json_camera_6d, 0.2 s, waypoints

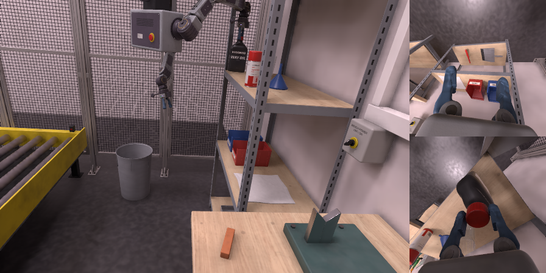R 237 -654 1625, -8 92 39, 42 -32 85, 38. L -259 -208 1709, 22 96 16, 35 -23 91, 72. Base. Camera 1468, 8 -92 -39
{"right": {"position": [0.237, -0.654, 1.625], "rotation": [-0.902, -0.236, 0.362, 0.424, -0.318, 0.848], "gripper": 0.038}, "left": {"position": [-0.259, -0.208, 1.709], "rotation": [-0.913, 0.139, 0.383, 0.346, -0.232, 0.909], "gripper": 0.072}, "base": [0.000, 0.000, 0.000]}

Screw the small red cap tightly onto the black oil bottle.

{"right": {"position": [0.237, -0.652, 1.626], "rotation": [-0.909, -0.232, 0.345, 0.407, -0.321, 0.855], "gripper": 0.027}, "left": {"position": [-0.196, -0.225, 1.692], "rotation": [-0.873, 0.294, 0.389, 0.329, -0.234, 0.915], "gripper": 0.072}, "base": [0.000, 0.000, 0.000]}
